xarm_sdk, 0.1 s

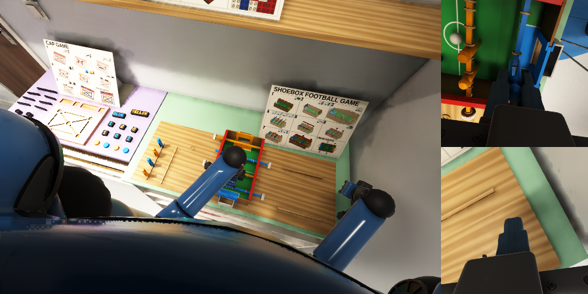R 429 -383 196, 47 -16 -87, -31 -95 1, 0. L 360 50 144, 0 0 -100, -100 2 0, 17. Base. Camera 93 18 923, 46 13 -88, 28 -96 0
right.set_servo_cartesian([429.3, -382.9, 195.9, 179.6, -29.9, -17.8])
right.set_gripper_position(0)
left.set_servo_cartesian([359.9, 50.4, 144.3, -180.0, 0.3, -91.0])
left.set_gripper_position(154)
base.move(0.0, 0.0, 0.0)

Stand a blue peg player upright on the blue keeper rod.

right.set_servo_cartesian([429.0, -382.6, 196.2, 179.6, -29.9, -17.8])
right.set_gripper_position(1)
left.set_servo_cartesian([359.2, 51.5, 138.1, -180.1, 0.6, -91.4])
left.set_gripper_position(0)
base.move(0.1, 0.2, 0.0)
